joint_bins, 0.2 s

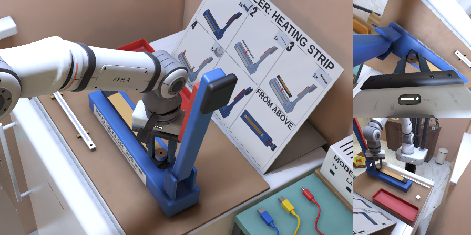R joints 2 24 100 -2 56 -33, 581 -29 102, -1 -3 -100, -53 85 -2, 33. Torso joints 430. Base. Camera 73 -575 1077, 46 46 -76, 75 -66 6

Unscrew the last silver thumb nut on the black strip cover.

128 128 128 128 128 210 75 128 128 128 128
